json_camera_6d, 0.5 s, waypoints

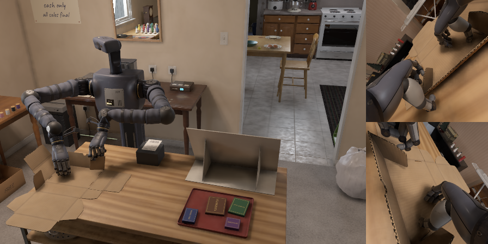R -588 245 1671, 2 90 43, 43 38 -82, 45, tips 12 11 123, 21 70 124, 4 74 124, -12 78 122, -28 80 109. L -430 185 1681, 11 93 34, 38 -36 85, 35, tips 15 -11 116, 16 -78 110, 6 -44 74, -10 -40 67, -21 -39 60. Base. Camera 945, -3 -90 -43
{"right": {"position": [-0.588, 0.245, 1.671], "rotation": [0.904, -0.203, 0.375, 0.426, 0.380, -0.821], "gripper": 0.045, "thumb": [0.012, 0.011, 0.123], "index": [0.021, 0.070, 0.124], "middle": [0.004, 0.074, 0.124], "ring": [-0.012, 0.078, 0.122], "little": [-0.028, 0.080, 0.109]}, "left": {"position": [-0.430, 0.185, 1.681], "rotation": [-0.917, -0.035, 0.396, 0.382, -0.356, 0.853], "gripper": 0.035, "thumb": [0.015, -0.011, 0.116], "index": [0.016, -0.078, 0.110], "middle": [0.006, -0.044, 0.074], "ring": [-0.010, -0.040, 0.067], "little": [-0.021, -0.039, 0.060]}, "base": [0.000, 0.000, 0.000]}

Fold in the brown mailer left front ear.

{"right": {"position": [-0.590, 0.269, 1.682], "rotation": [0.906, -0.205, 0.371, 0.423, 0.381, -0.822], "gripper": 0.042, "thumb": [0.016, 0.020, 0.124], "index": [0.021, 0.076, 0.125], "middle": [0.004, 0.076, 0.125], "ring": [-0.012, 0.078, 0.122], "little": [-0.028, 0.080, 0.109]}, "left": {"position": [-0.456, 0.210, 1.679], "rotation": [-0.940, -0.054, 0.337, 0.333, -0.355, 0.873], "gripper": 0.020, "thumb": [0.018, -0.030, 0.107], "index": [0.015, -0.084, 0.115], "middle": [0.006, -0.044, 0.074], "ring": [-0.010, -0.040, 0.067], "little": [-0.021, -0.039, 0.060]}, "base": [0.000, 0.000, -0.001]}
